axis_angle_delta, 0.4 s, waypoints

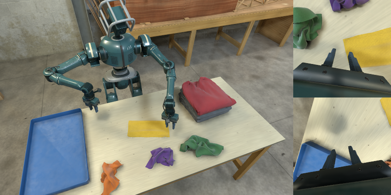R 373 -299 964, 1 1 -100, 72 69 1, 40. L 651 197 885, 17 5 -98, -72 -67 -16, 40. Base. Camera 1319 -226 1938, -67 24 -70, 34 94 0

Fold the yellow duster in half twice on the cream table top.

right position: 0.0 0.0 0.0
left position: -2.1 0.3 -1.7; rotation: -0.25 0.36 0.90 17.4; gripper: 4.5
base: 0.0 0.0 0.0
